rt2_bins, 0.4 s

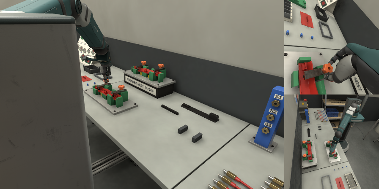R 650 -463 74, 0 0 -100, 78 -63 0, 13, tips 11 26 125, 18 65 125, 7 44 72. Base. Camera -302 -76 445, 75 -51 -42, -55 -83 3

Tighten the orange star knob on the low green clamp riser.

0 128 128 128 128 128 128 197 128 117 129 127 138 129 128 128 128 128 128 128
